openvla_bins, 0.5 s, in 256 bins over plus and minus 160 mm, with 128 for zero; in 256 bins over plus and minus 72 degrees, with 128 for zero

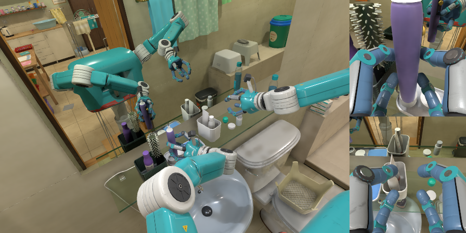R 227 -55 768, -46 -3 88, 83 33 45, 40, tips 0 -26 123, 26 0 123, 0 27 123, -27 0 123. L -6 107 757, -79 -18 59, 23 -97 1, 40, tips 0 28 123, 26 0 122, 0 -25 123, -25 0 123. Camera 679, -12 -78 -62

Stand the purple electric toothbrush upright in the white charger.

128 128 128 128 128 128 82 128 128 128 128 128 128 128 128 128 128 128 128 119 129 148 128 127 132 51 128 128 128 128 128 128 128 128 128 128 128 128
